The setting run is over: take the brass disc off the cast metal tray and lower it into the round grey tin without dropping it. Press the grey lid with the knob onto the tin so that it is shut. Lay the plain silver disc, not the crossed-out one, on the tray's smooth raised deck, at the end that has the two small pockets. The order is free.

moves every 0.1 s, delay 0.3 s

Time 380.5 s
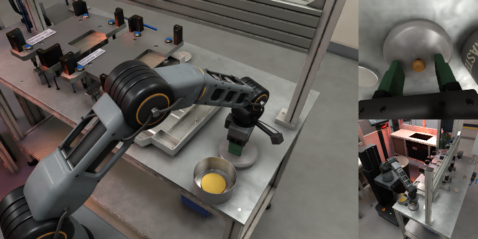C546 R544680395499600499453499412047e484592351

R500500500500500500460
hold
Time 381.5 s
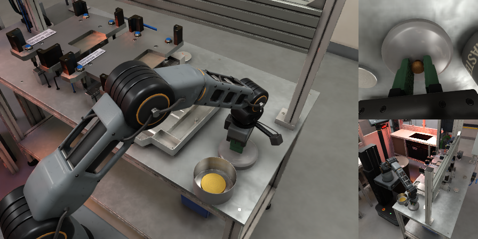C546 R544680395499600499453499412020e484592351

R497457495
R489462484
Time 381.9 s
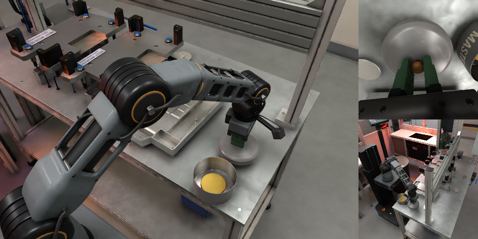C546 R544672395499600499453499412020e481589350

R470495458
R470500459
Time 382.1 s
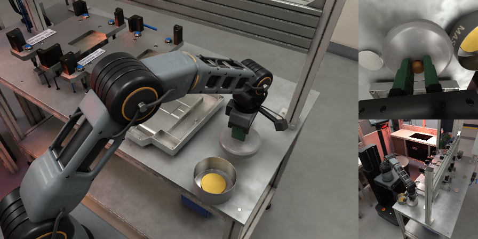C546 R542663392499600500453499412020e478584347

R472502462
R478504470
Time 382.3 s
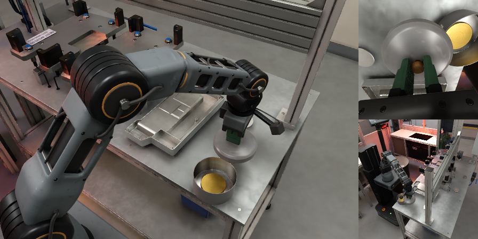C546 R537660385499600500453500412020e473578341

R485506479
R492504489
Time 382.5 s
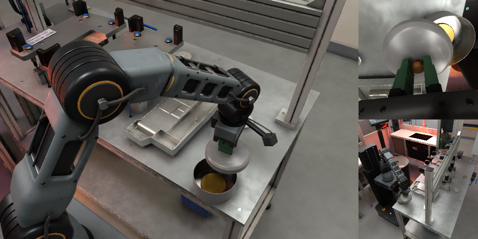C546 R531660376499600500453500412020e467573336

hold
hold
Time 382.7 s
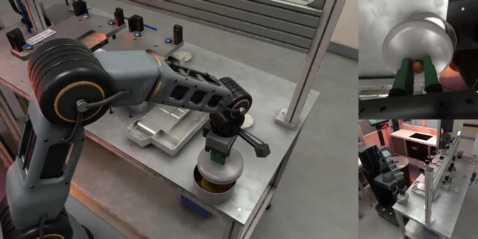C546 R526661369499600500453500412020e463570332

hold
R500504500
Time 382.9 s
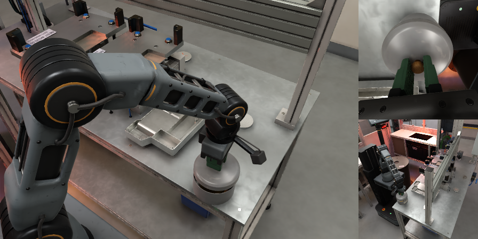C546 R524662366499600500453499412020e461569331

R499509500
R499511500
R500511501
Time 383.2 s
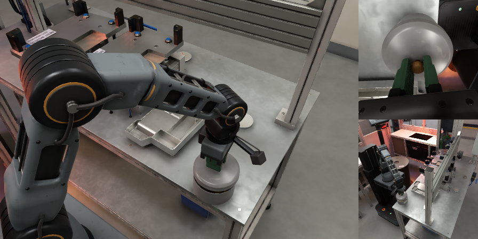C546 R524662366499600499453499412020e461569331

R500511500
R500511500
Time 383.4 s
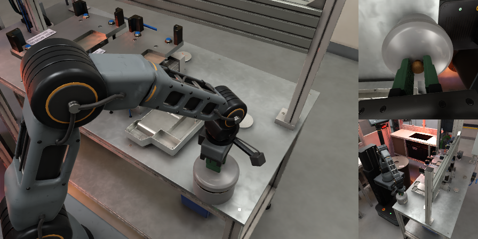C546 R524663366499600499453499412020e462569331

R500510500
R500509500
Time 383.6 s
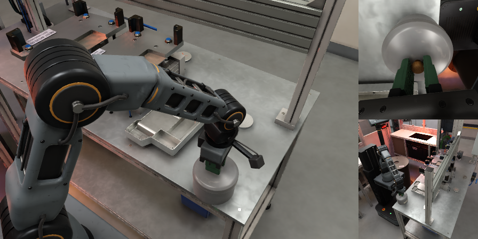C546 R524666366499600499453499412020e463570332

R500508500
hold
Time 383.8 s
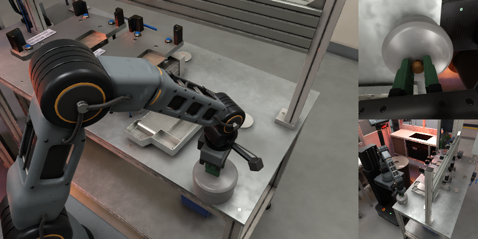C546 R524668366499600499453499412020e464570332

hold
R500505500500500500540
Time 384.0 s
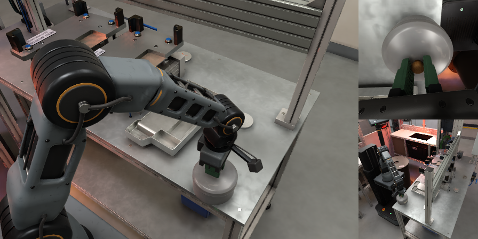C546 R524669366499600499453499412020e465571333

R500502500500500500540
R500501500500500500540
R500501500500500500540
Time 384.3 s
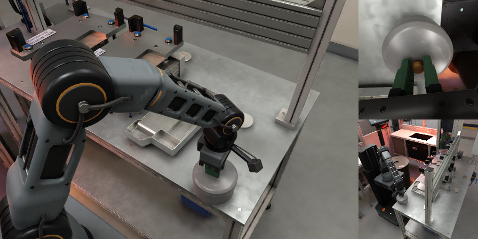C546 R524669366500600499453499412020e465571333

R500500500500500500540
R500499500500500500540
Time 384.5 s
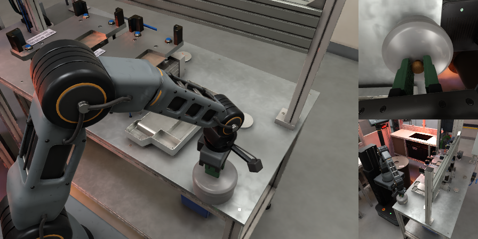C546 R524669366500600499453499412020e464570333

R500499500500500500536
R500498500
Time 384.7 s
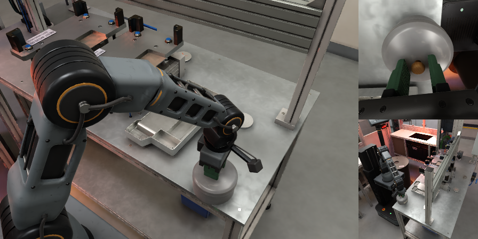C546 R524669366500600499453499412037e464571333

R500488501
R502478504500499500500
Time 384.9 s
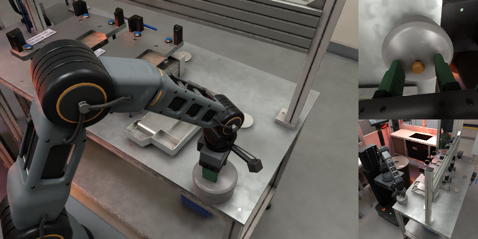C546 R524669366500600499453499412055e464571333

R508477519499495498500
R515484536499491495500
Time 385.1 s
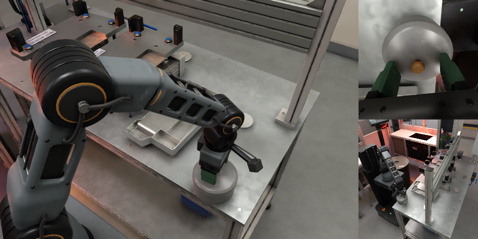C546 R524668366500600499453499412071e464570333

R518495548499488494500
R519503551499488494500
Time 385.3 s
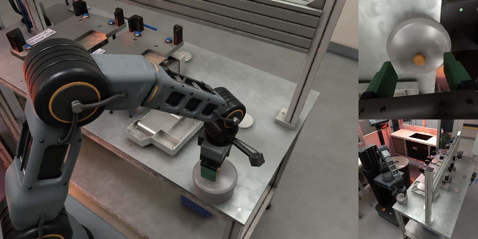C546 R525663368500600499454499411078e462569332

R520507552498488494500
R521508552498489494500
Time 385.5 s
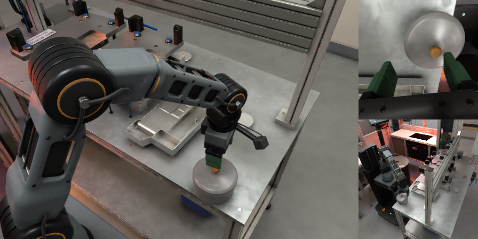C546 R528660377504600498461500408078e463570334

R521508552499489494500
R522510551499488493500
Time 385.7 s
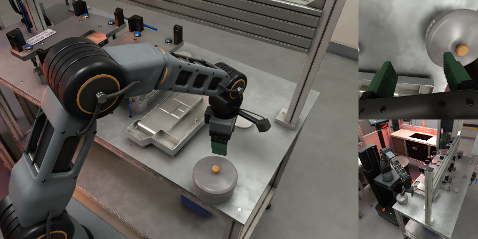C546 R532661387508600498469500405078e466574340

R525512550499488493500
R527515547499488493500
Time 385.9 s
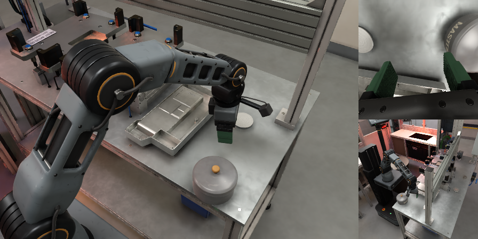C546 R536663398513599497477500403078e470579346

R530518542500489494500
R531519537499489494500
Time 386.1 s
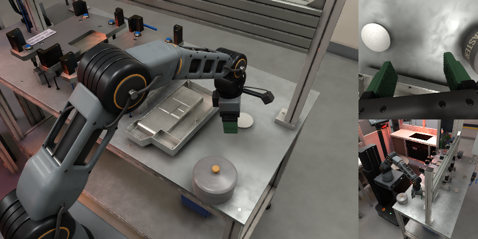C546 R540665409518598497485500401078e473585353

R527517529500492496500
R520513520500496497500
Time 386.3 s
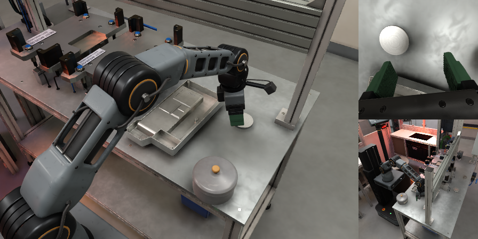C546 R545668418522598498494499400078e477593359

R512507510
hold
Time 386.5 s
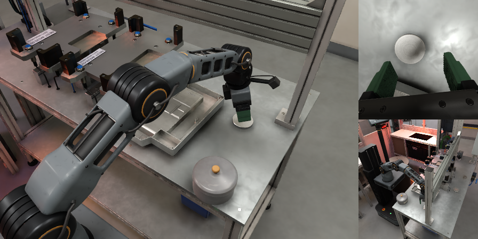C546 R551671426526597499501498400078e481603365

hold
hold
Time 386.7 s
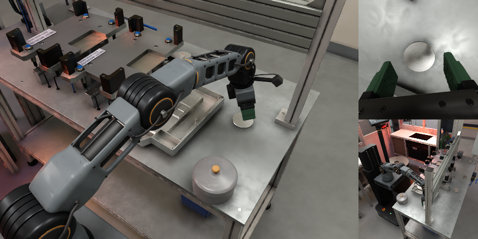C546 R555674429527596499503499400078e484611368

R500510499
R500519499500499500500
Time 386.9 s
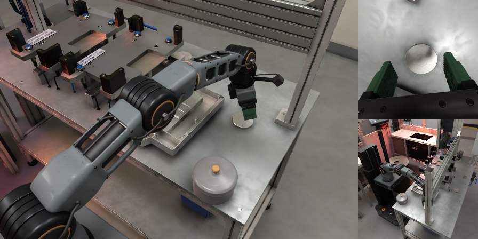C546 R555674429527596499503499400078e484614369

R500525498
R500523499
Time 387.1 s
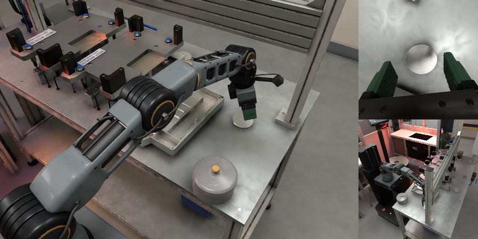C546 R555674429527596500503499400078e484614369

R500518499
R500512500
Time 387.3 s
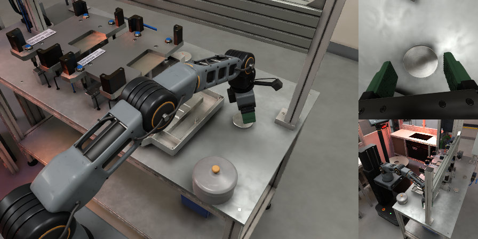C546 R555679429527596500503499400078e484615369

R500506500
R500502500
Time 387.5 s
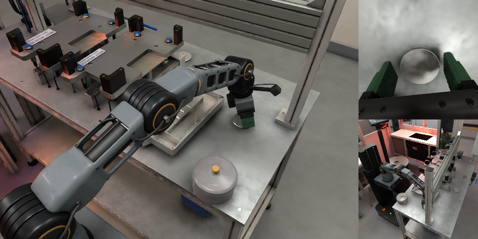C546 R555684429527596500503499400078e485616369

hold
hold
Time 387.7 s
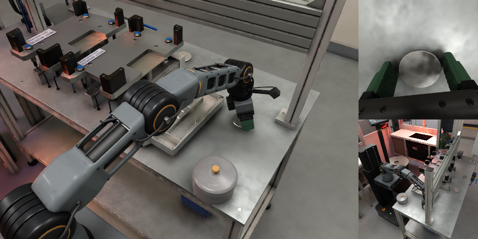C546 R555686429527596500503499400078e485617369

R500500500500500500460
R500500500500500500460
R500500500500500500460
hold
R500500500500500500460
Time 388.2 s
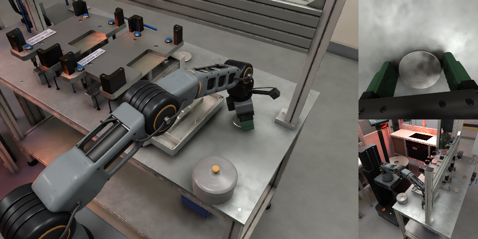C546 R555686429527596500503499400078e485617369

R500500500500500500490
R498494500500500500490
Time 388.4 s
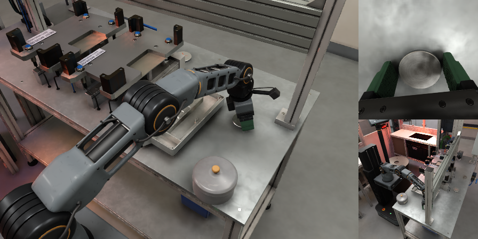C546 R555686429527596500503499400072e485617369

R494484499500500500490
R484472499500502500500
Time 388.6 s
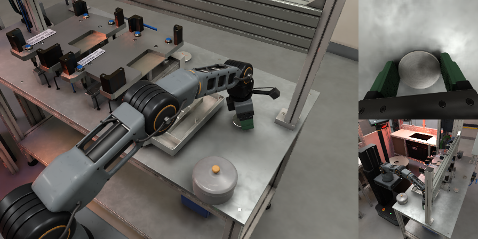C546 R555686429527596500503499400069e485618369

R473465498500505500500
R462467496500509500500
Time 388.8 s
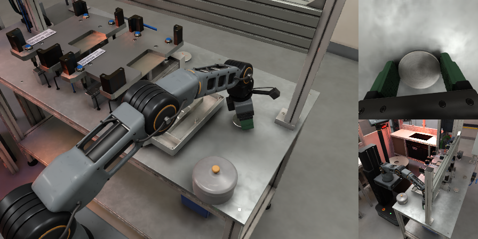C546 R555685429527596500503499400069e485617369

R453475495500512500500
R448486494500513500500
